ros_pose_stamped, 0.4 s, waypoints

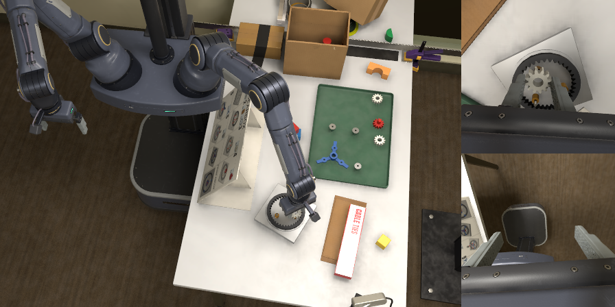R 409 -176 439, 0 0 -100, 0 -100 0, 110. L 454 525 74, 1 0 -100, 56 -83 0, 39. Base. Camera 1100 454 1792, -44 -9 -90, -13 99 -4
right_pose: {position: {x: 0.4086, y: -0.1763, z: 0.4387}, orientation: {x: 1.000, y: 0.000, z: -0.001, w: 0.000}}
right_gripper: {position: 0.1100}
left_pose: {position: {x: 0.4538, y: 0.5253, z: 0.0745}, orientation: {x: -0.957, y: -0.290, z: -0.003, w: 0.001}}
left_gripper: {position: 0.0388}
base: {forward: 0.0000, left: 0.0000, turn_left: 0.000}

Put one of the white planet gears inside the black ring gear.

right_pose: {position: {x: 0.4089, y: -0.1765, z: 0.4386}, orientation: {x: 1.000, y: 0.000, z: 0.000, w: 0.000}}
left_pose: {position: {x: 0.4530, y: 0.5240, z: 0.0687}, orientation: {x: -0.957, y: -0.291, z: -0.008, w: 0.011}}
left_gripper: {position: 0.0288}
base: {forward: 0.0000, left: 0.0001, turn_left: 0.000}
